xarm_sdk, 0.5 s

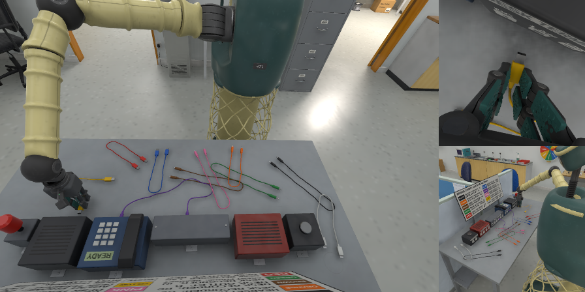R 696 -698 866, 0 0 -100, 12 -99 0, 15. Base. Camera 1024 -234 1593, -64 7 -77, 3 100 6
arm.set_servo_cartesian([695.9, -697.8, 865.7, -179.8, 0.2, 6.8])
arm.set_gripper_position(115)
base.move(0.0, 0.0, 0.0)

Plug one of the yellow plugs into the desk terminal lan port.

arm.set_servo_cartesian([724.7, -700.1, 864.2, -180.1, 0.0, 0.5])
arm.set_gripper_position(3)
